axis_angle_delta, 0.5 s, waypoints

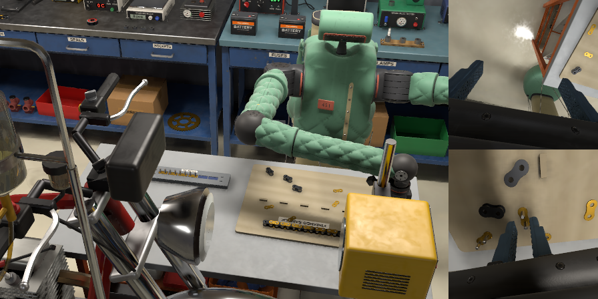R 754 164 47, 0 0 -100, -100 0 0, 20. L 647 427 278, 0 0 -100, 0 -100 0, 110. Base. Camera 2142 -201 1342, -79 -11 -60, -12 99 -1

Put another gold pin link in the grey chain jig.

right position: -0.2 -0.1 -1.9; rotation: -0.05 0.06 1.00 1.0
left position: 0.0 0.0 0.0
